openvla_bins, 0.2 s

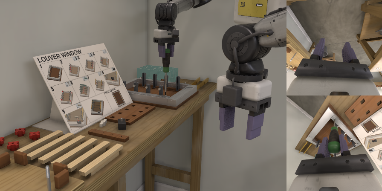R 97 -175 1380, 1 96 28, -89 14 -43, 29. L 199 66 672, 0 96 27, 66 21 -73, 52. Base. Camera 453, 0 -96 -28

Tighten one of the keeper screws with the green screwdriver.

129 127 127 128 123 127 1 128 128 128 128 128 128 140 128 128 128
